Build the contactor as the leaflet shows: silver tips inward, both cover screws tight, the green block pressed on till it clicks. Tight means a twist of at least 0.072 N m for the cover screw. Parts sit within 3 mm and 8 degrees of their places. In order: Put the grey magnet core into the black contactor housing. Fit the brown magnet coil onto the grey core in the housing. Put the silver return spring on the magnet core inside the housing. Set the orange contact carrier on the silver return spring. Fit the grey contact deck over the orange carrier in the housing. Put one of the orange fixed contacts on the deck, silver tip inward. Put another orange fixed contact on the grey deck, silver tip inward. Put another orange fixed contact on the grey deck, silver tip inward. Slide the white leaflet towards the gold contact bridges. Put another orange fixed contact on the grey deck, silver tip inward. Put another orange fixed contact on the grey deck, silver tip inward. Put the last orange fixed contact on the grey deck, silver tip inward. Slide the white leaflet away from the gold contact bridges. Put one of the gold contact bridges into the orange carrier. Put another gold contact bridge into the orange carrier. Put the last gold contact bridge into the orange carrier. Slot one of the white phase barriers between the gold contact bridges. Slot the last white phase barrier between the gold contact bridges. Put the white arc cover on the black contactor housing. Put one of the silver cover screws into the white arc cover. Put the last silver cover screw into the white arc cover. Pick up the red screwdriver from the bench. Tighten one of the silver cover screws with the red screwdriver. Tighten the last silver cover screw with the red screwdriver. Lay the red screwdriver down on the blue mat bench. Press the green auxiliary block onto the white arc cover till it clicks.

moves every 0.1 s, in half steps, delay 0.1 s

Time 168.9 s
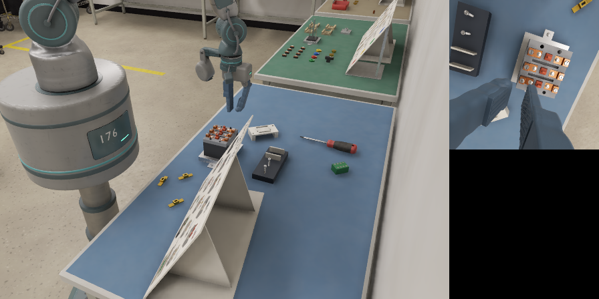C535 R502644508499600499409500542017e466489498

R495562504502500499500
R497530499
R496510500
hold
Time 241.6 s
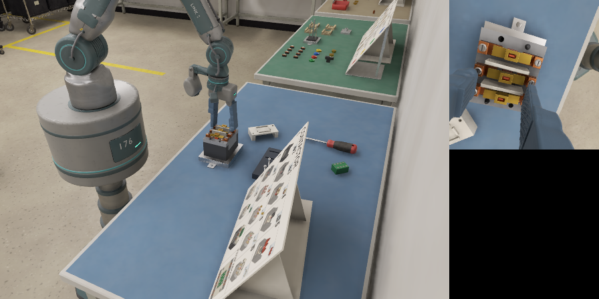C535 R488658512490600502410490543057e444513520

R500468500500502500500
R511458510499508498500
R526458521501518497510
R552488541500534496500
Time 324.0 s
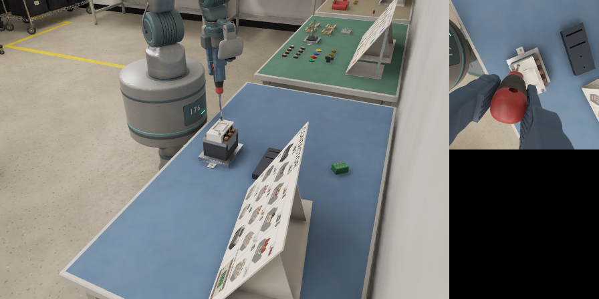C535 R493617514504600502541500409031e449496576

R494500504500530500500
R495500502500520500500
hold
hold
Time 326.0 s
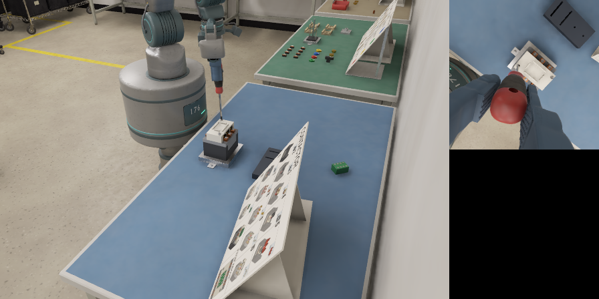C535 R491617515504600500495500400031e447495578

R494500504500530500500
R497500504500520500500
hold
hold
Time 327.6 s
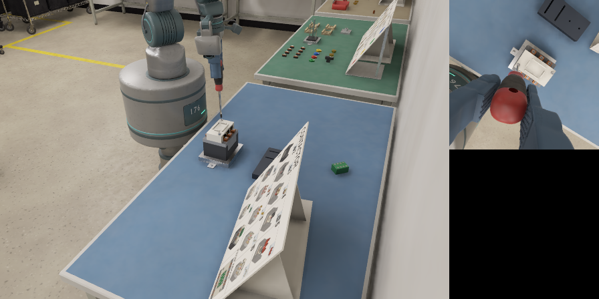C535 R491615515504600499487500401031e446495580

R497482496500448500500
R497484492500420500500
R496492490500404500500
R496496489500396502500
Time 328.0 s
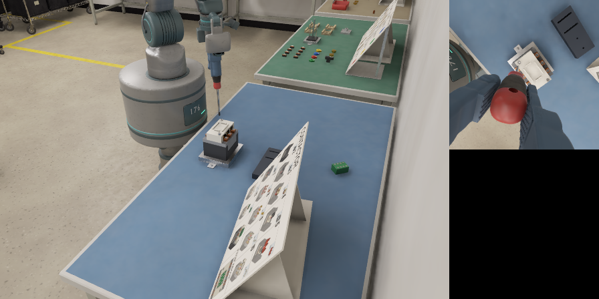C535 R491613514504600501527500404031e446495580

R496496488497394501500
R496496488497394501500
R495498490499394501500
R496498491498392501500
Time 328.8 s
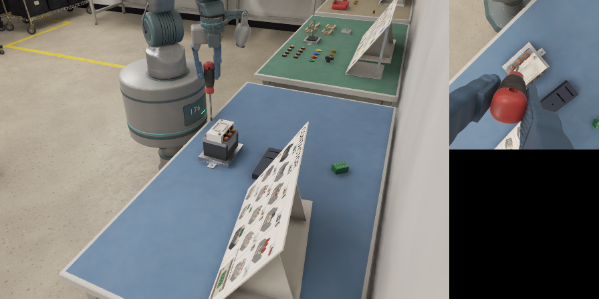C535 R490613508500600504599499512031e449496574

R495498488497392501500
R498498487498394499500
R497496487500394500500
R495496488498392501500
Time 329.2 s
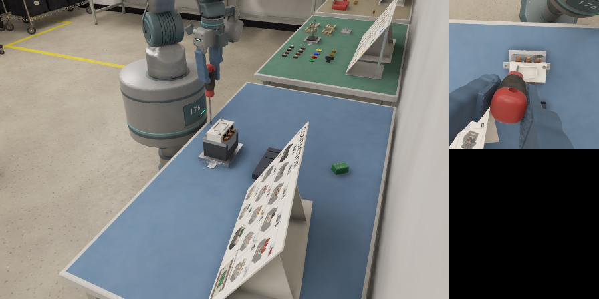C535 R489613505498600502557499582031e450496573

R496496489498392501500
R496498489499392503500
R499498488500392502500
R499498488500392502500
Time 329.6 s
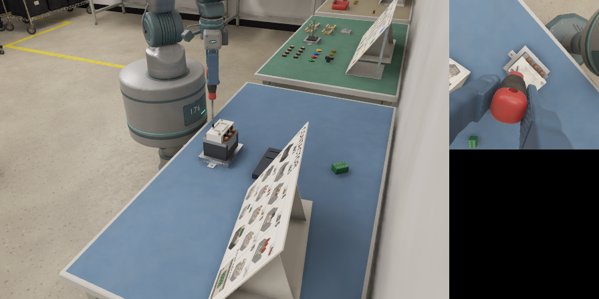C535 R488613502497600500484500599031e450496572

R497496489500394500500
R496496489498394499500
R496496489500394500500
R498496489499392501500
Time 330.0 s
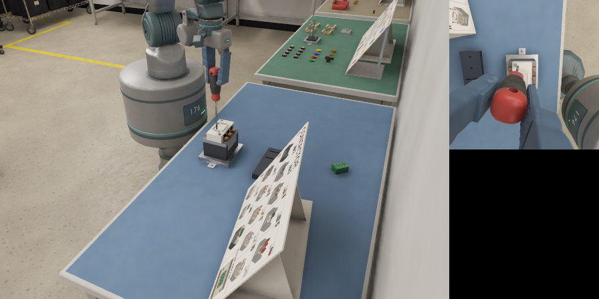C535 R488612500498600499427499568031e451497570

R498496489498394501500
R498496490498406501500
R497496492500424500500
R498498496500454500500
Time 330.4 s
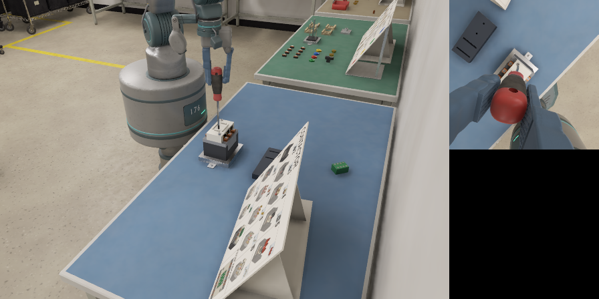C535 R488612497500600498400500495031e451497569

hold
hold
R499496504500500500500
hold
hold
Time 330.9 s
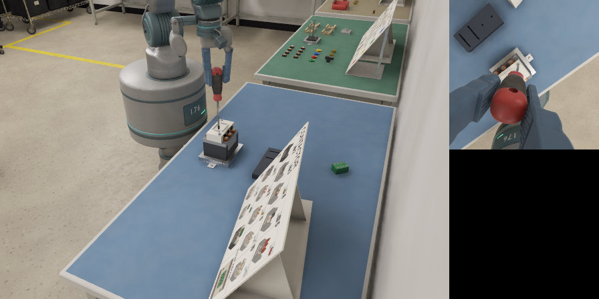C535 R488612496500600499402500481031e451497569

R500506502
R502514500500498500500
R502516502
R500510502
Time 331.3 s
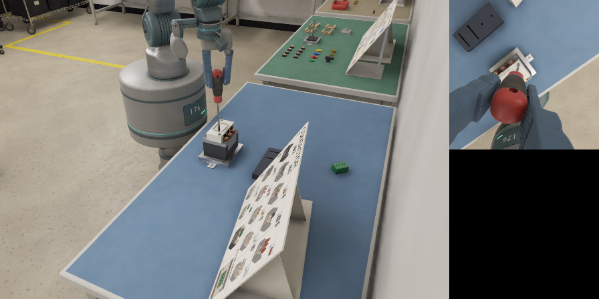C535 R488614496500600499402500481031e452497567

R499508504
R499506504498508500500
R502504511500550500500
R503502515500594498500
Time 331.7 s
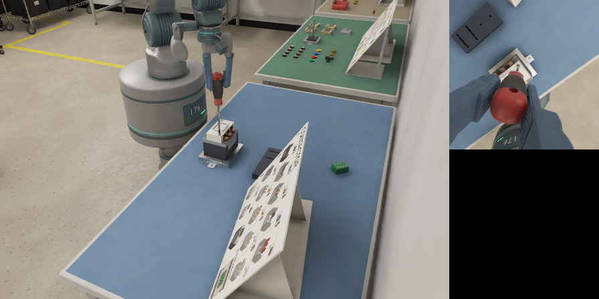C535 R488616496500600498401500485031e452497566

R507502517500618498500
R510502517502624498500
R513502512501626497500
R514500510501624497500
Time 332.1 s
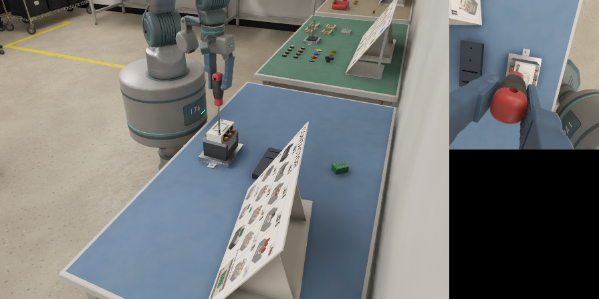C535 R490616499499600499422500562031e453497567

R516500507500624497500
R517500504501624498500
R515500499501624498500
R513500496501624496500
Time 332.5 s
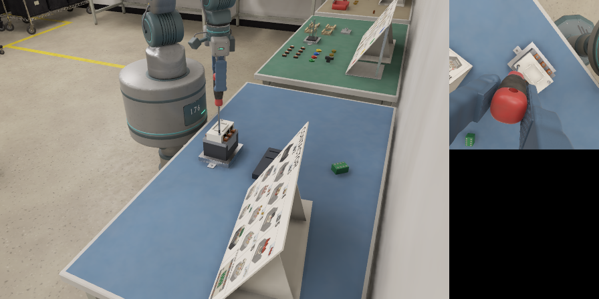C535 R493616500498600500498500600031e454498567

R511500493500624496500
R510500491501624497500
R507500489501624497500
R503502486500624497500
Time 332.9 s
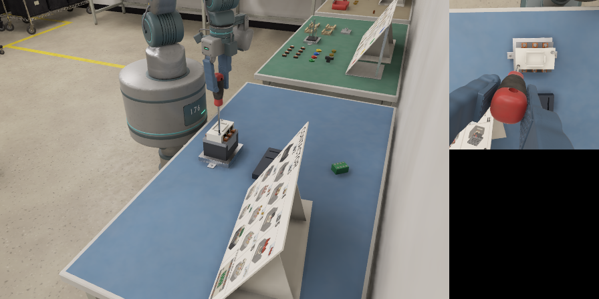C535 R496616497499600501575500566031e455498564

R499502487499624497500
R496502488501624498500
R492502488500624498500
R489502488500624500500
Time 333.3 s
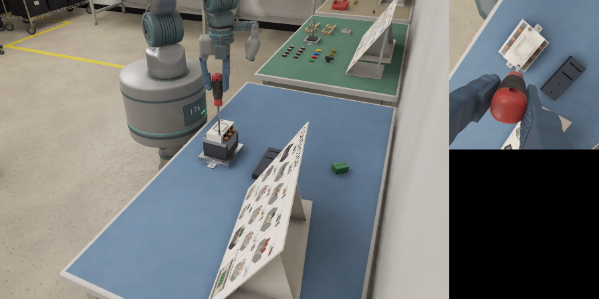C535 R496616494501600501599500484031e456499562

R485502492500624500500
R484502495500624500500
R482502500499624498500
R482502501500624500500
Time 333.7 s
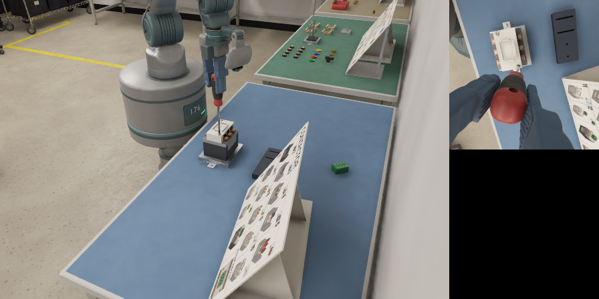C535 R494616492502600501560500420031e455499561

R482502505500624500500
R484502509502624500500
R484502512500624500500
R487502513500618498500
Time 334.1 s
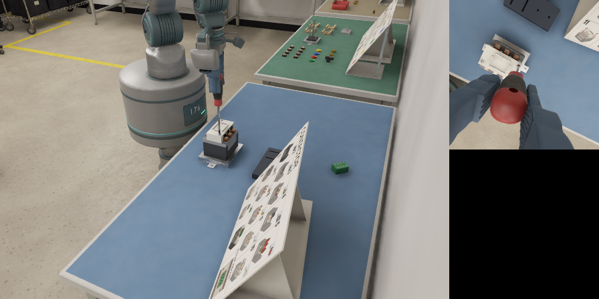C535 R490616492501600499467500406031e454499563

R492502511500576500500
R495502506500532500500
R498502504
R499502504500500500500
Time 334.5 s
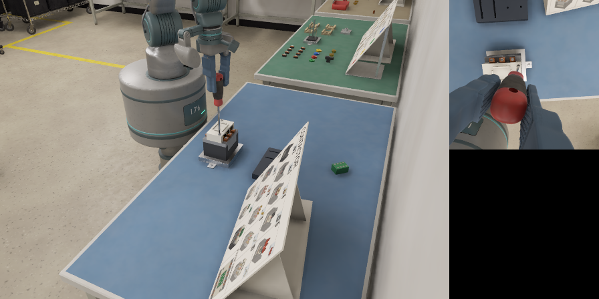C535 R489616494501600499429500430031e453498564

hold
R499496504
R499488504
R500482500500472500500
R504486496500428500500
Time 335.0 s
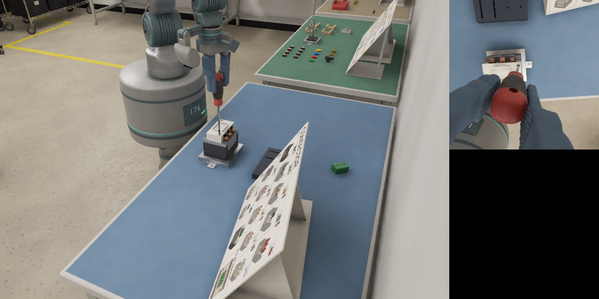C535 R489616494501600499429500430031e453498565

R510494491500394500500
R513498491498382501500
R516498496498380501500
R516496500498378500500
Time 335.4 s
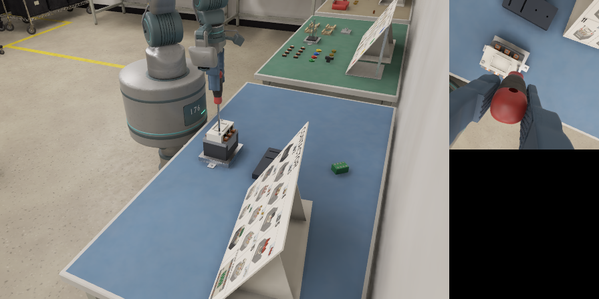C535 R491615492501600500485500401031e454498563

R516496503500378500500
R517496507500380500500
R515498510500380500500
R514498514500380500500
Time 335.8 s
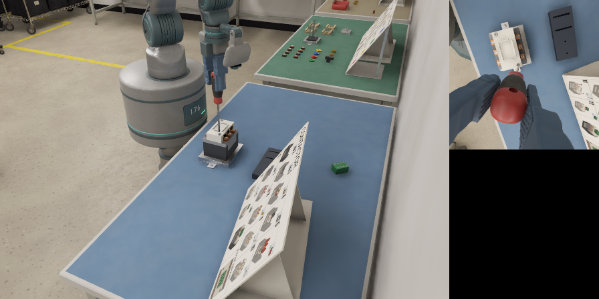C535 R494614492501600501565500424031e455499562

R509498515500378500500
R507496519498378501500
R503496520500380502500
R500496522500380502500
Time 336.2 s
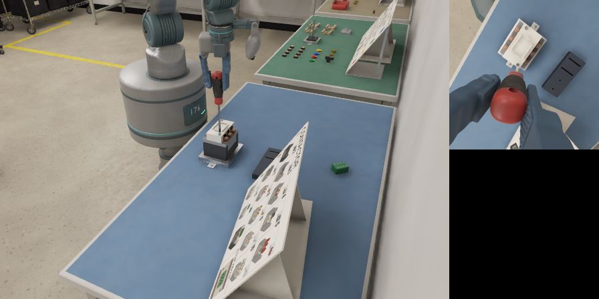C535 R496615494501600501599499488031e456499563

R498498520500378502500
R494498519500378500500
R490498517502380501500
R486496515501380501500
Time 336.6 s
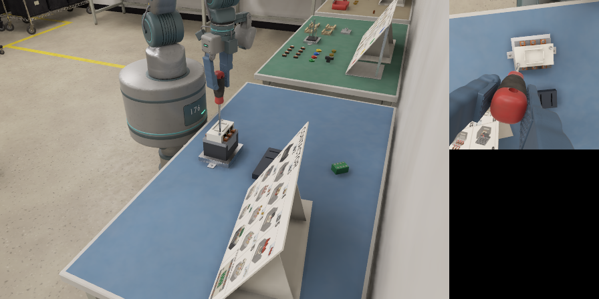C535 R496614497499600501574500567031e455498565

R485496511498378501500
R482496508498378501500
R480498506498380502500
R482498502500380502500
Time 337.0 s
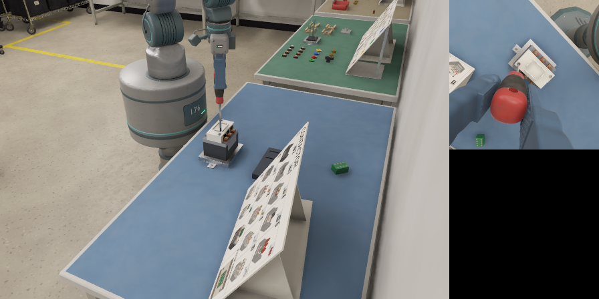C535 R493614500499600500487499599031e453497567

R485498499499404502500
R491496499499450502500
R497496503499486502500
hold
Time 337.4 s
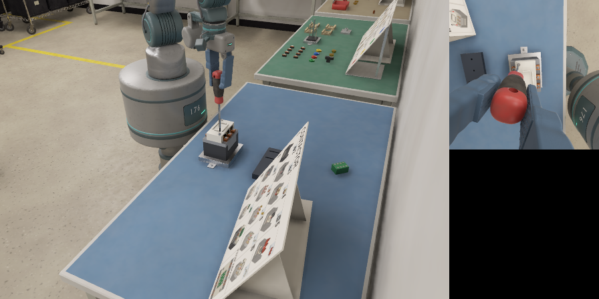C535 R491615499499600500430499572031e452497568

R500498503
R499498501499498499500
R499500501
R497502503
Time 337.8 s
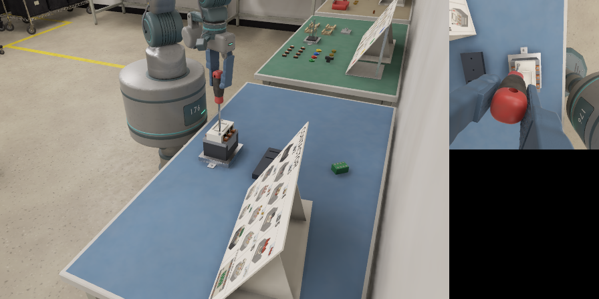C535 R491615499498600499430499571031e452497568

R499506501
R499510501500508500500
R506508503501548499500
R511502505501592499500
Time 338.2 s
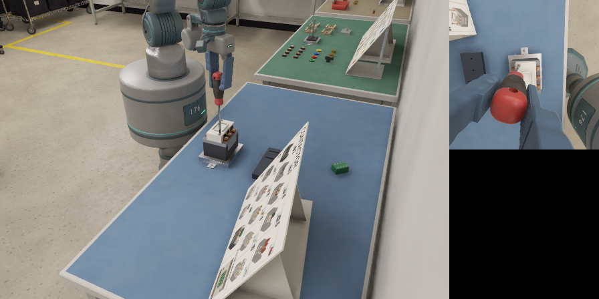C535 R491616499498600499430499572031e453497567

R516500502500616497500
R515500501499622497500
R514500495499622498500
R512500492500622498500
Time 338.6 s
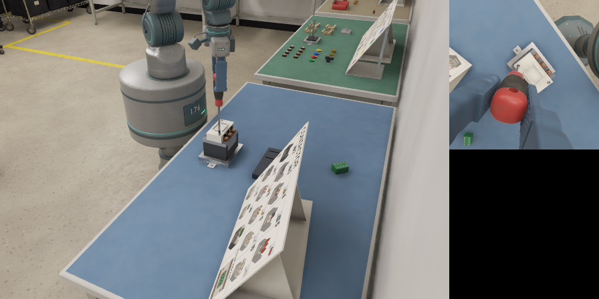C535 R493616499498600501496499600031e454498566

R510500490500622498500
R506500489499622498500
R503500486499622498500
R499500486499622499500
